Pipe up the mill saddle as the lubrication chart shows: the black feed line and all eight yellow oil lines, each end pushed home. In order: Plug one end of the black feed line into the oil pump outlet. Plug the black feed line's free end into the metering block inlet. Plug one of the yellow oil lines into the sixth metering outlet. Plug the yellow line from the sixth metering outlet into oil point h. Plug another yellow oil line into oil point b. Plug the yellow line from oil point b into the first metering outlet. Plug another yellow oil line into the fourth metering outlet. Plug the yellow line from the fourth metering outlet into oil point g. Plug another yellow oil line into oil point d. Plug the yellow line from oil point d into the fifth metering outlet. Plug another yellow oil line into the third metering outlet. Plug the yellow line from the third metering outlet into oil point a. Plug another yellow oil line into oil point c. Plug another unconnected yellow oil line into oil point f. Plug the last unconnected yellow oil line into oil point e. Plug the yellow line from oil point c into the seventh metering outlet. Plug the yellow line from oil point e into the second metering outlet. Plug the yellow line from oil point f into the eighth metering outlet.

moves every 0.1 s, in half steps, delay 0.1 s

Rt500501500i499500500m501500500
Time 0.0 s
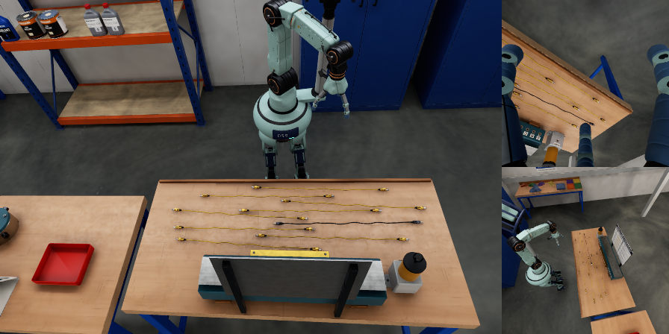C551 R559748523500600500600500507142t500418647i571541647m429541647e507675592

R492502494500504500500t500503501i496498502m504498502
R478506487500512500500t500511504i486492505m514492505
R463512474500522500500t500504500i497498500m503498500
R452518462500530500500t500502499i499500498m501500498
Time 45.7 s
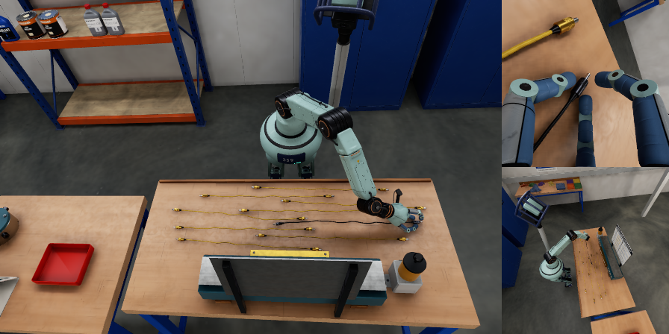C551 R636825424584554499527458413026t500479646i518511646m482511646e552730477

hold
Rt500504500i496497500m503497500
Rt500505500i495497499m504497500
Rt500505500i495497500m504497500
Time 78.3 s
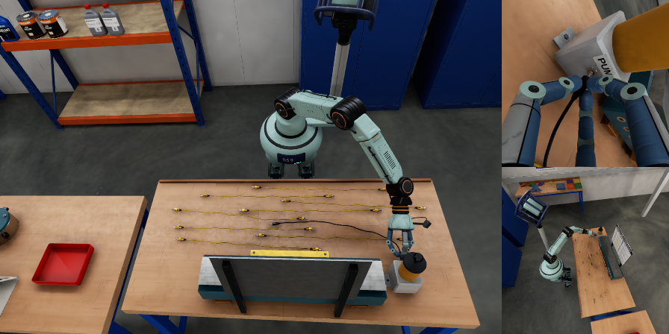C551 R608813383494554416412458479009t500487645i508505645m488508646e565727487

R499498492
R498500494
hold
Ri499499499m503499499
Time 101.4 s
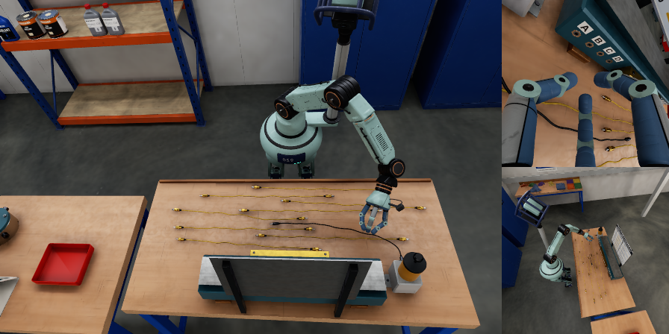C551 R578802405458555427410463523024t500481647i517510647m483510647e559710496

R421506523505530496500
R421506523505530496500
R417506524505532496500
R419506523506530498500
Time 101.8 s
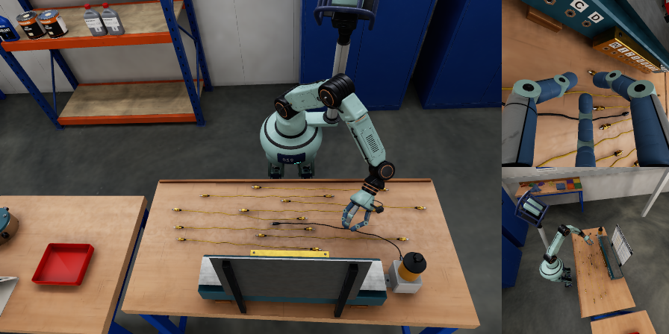C551 R560804410445559440416465542022t500481647i517509646m483510647e554707495

R421504523505530496500
R419506523505530496500
R417506524505530496500
R418508521505530496500
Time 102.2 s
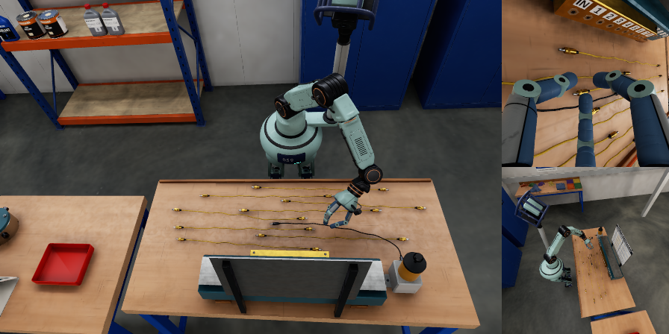C551 R541805416436562455426465558022t500481647i517509646m484510647e548704494

R420512521505530496500t500501500i499500500m501499500
R424510519505530496500
R422504520505530496500
R421502523503530497500
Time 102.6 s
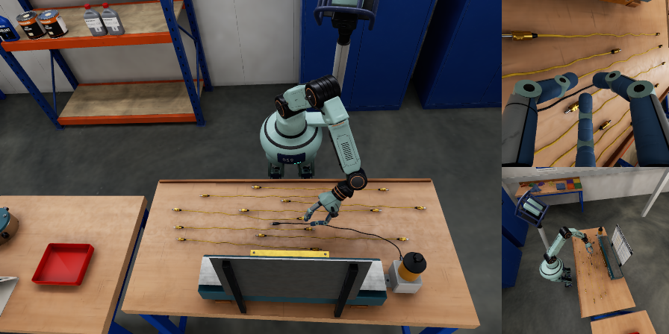C551 R524807421430566473440465572021t500481647i516509646m484509647e541704492

R418502526503530497500
R418506521505530496500
R421514518505528496500
R431532515503520497500
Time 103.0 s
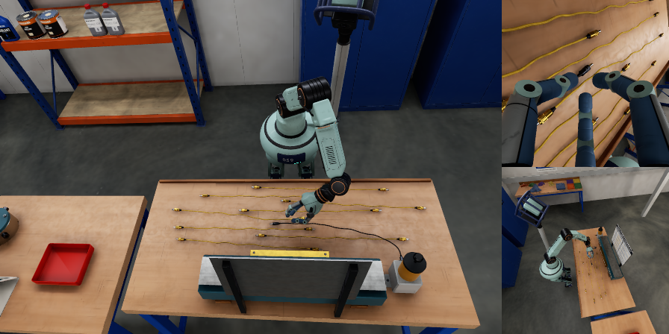C551 R506808426428569491456465583020t500482647i516509646m484509647e533703490

R442546511502512499500
R455552506
R467552503500502500500
R478540504
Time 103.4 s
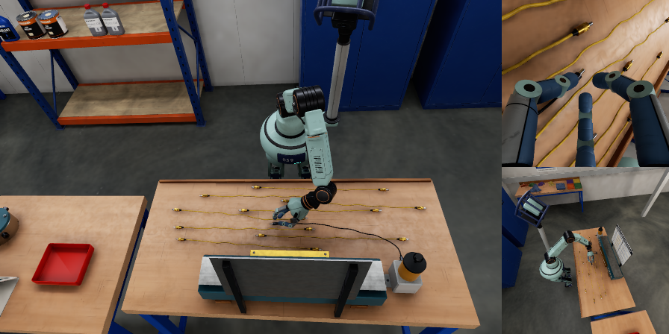C551 R494818428428569498463464585020t500482647i516509646m484509647e527707485

R485528505
R492514503
hold
hold
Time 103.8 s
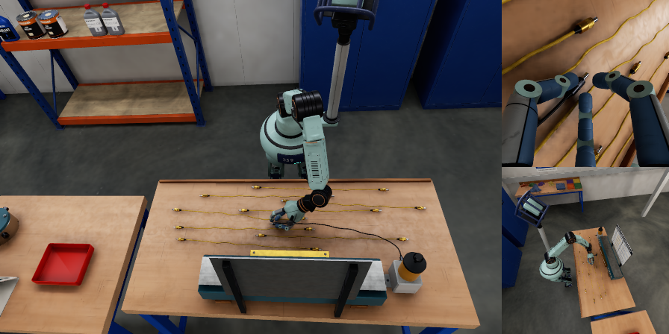C551 R491823429428569498463464586020t500482647i516509646m484509647e526710482

hold
R502506499
R504512501t500494500i505503500m495503500
Rt500490500i509505500m491505500
Rt500492500i508504500
R500500500
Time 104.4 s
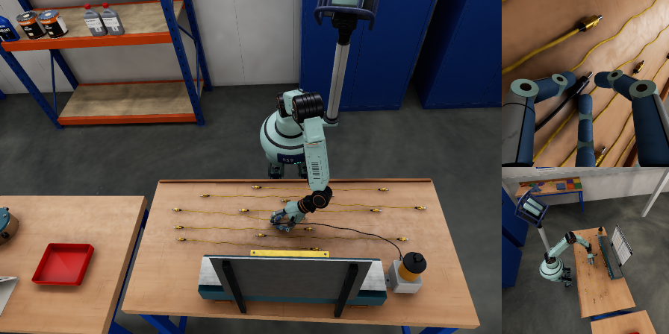C551 R492825429428569498463464586029t500476647i519511646m481511646e527711481

Rt500498500m495502500
Rt500498500
Rm495501501
R500502500
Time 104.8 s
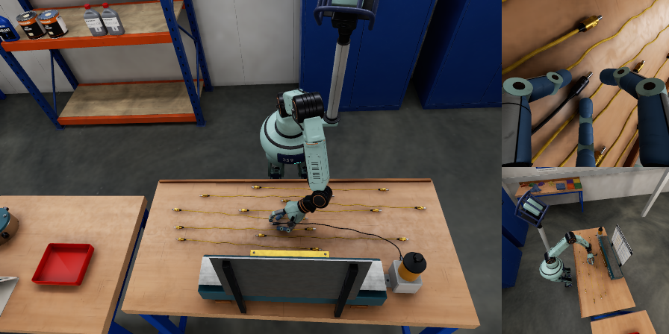C551 R492825429428569498463464586038t500473646i524514646m478514646e527711481

Rt500503500i496498500m501498501
Rt500504500
Ri496498500m502498501
Rt500504500i496498500m503497500
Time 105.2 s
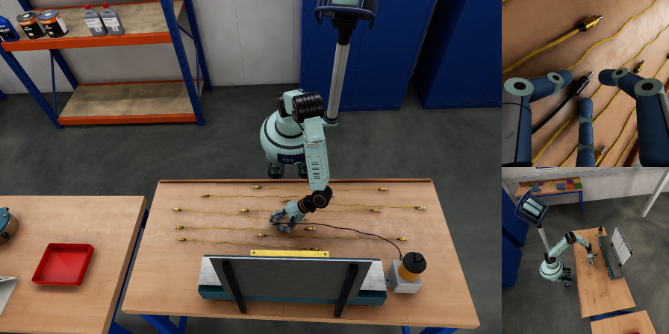C551 R492825429428569498463464586035t500475646i522513647m478513646e527711481

Rt500504500i496498500m504497500
Rt500504500m504497500
Rt500506498i491495496m508495496
Rt500501500i499499500m501499500
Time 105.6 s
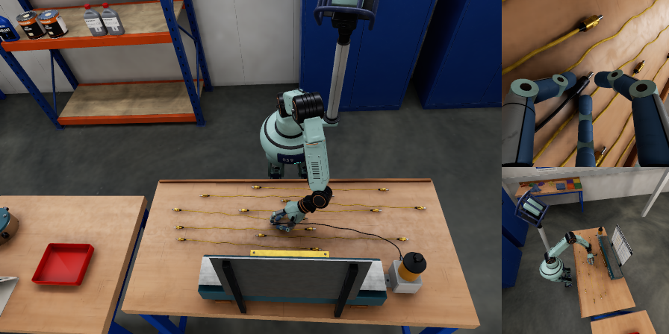C551 R492825429428569498463464586025t500480646i518510647m482511646e527712481

Rt500507498i491494496m509495496
Rt500498501i503501501m497502501
Ri503502502m497502502
hold
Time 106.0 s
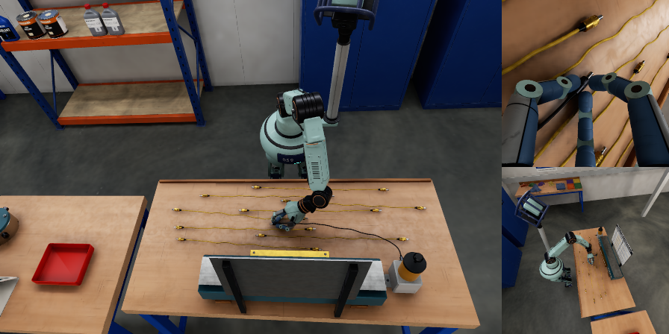C551 R492825429428569498463464586012t500485645i511506644m488507644e527712481

Rt500499501
hold
R501504497
R501506497
R499508498
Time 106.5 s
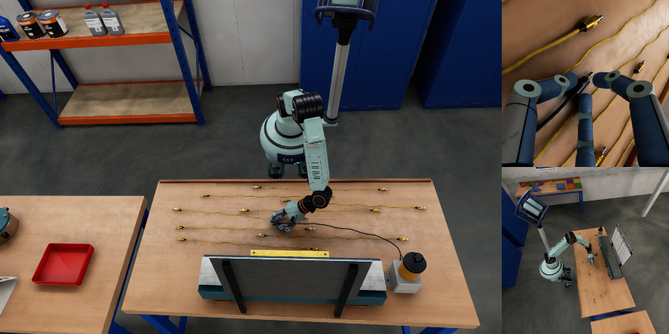C551 R492825429428569498463464586022t500481647i516509647m483510647e527712481

R500508500
hold
R498506501t500497501m499499500
Rt500503501i495497500m504496500
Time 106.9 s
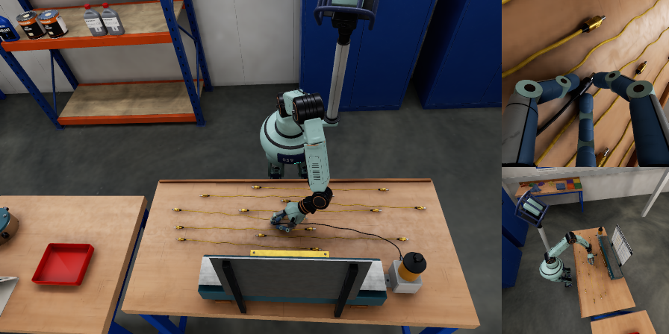C551 R492826429428569498463464586020t500483646i516509647m484511647e527712481

hold
hold
Rt500503499i493496497m506495497
Rt500508496i488493493m512491493
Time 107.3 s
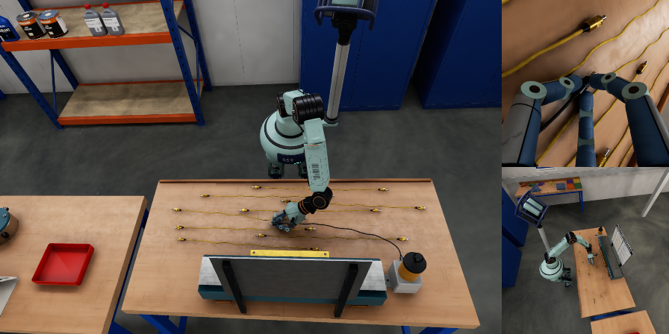C551 R492826429428569498463464586012t500487646i512507647m487509647e527713480

Rt500509495i488493492m513491492
Rt500507497i494496496m510492494
Rt500506498i496498498m506493496
hold
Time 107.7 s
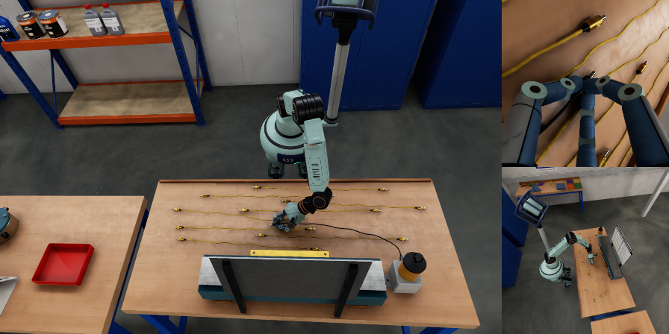C551 R492826429428569498463464586003t500488645i505503643m492508645e527713480

hold
Rt500504498i498499500m504494498
Rt500503499i500500501m502495499
Rt500501499i502501501m500496499
hold
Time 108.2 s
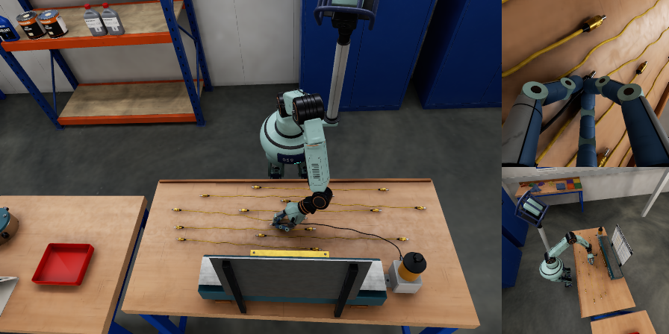C551 R492826429428569498463464586004t500488646i505503644m492509646e527713480

Rt500500499i502502501m499497499
R500500500t500501500i501500500m500498500
R500496500t500500501i499499500m500500501
R498492501t500497500i502501499m497502500
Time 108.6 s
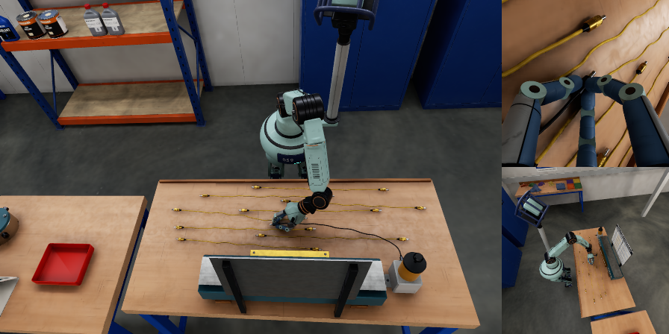C551 R492826429428569498463464586006t500487646i507504644m491509646e527713480

R498490501t500495500i504502500m496503500
R500490500t500484500i516510502m485507500
Rt500477501i524514503m478510501
R503498501500500506500t500500501i504503502m497498501
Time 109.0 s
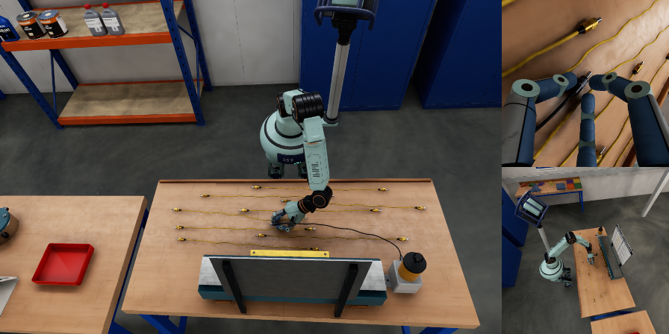C551 R492824429428569498463464586027t500476646i516509645m483513646e527711481

R504496501500500517500t500509500i497498501
R504500499499500526500t500512500
R504504499500500528500t500504499
R504508501499500522500
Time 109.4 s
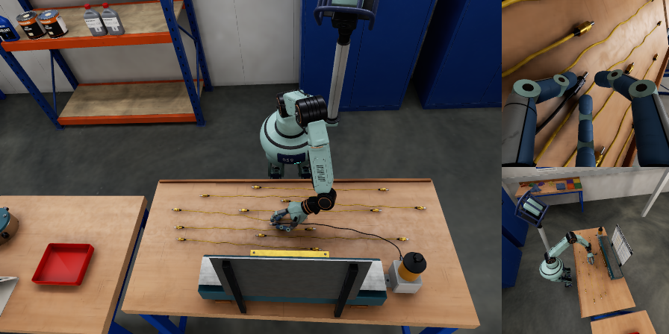C551 R492824429419559498468460586024t500481647i518510647m482511647e529714480

R501506502500500511500t500499500
R498504501
hold
hold
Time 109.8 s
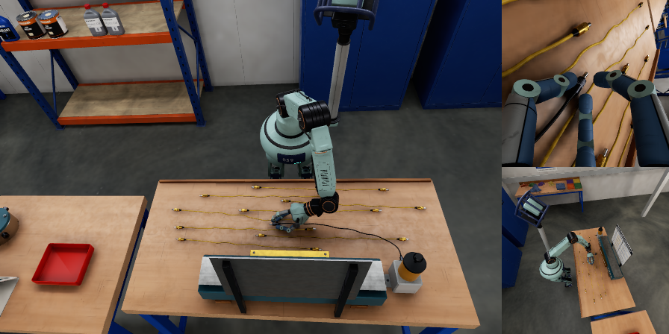C551 R492824429415553498471458586024t500480647i517510647m483510647e532719477

hold
R481494501502498487500
R461488499501496474500
R457492499501498468500
R465498498502500470500
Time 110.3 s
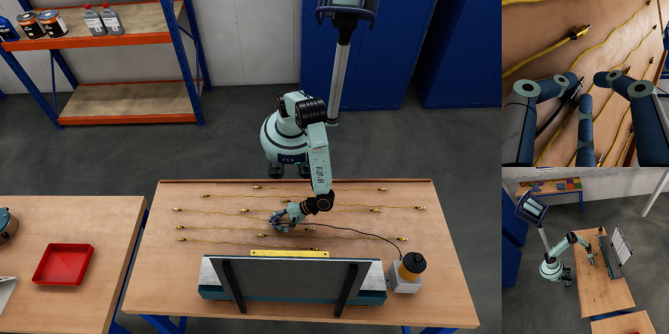C551 R489823429421561497466460585024t500480647i517510647m483510647e528714479

R480500497501500480500
hold
hold
Rt500505500i495497500m504497500
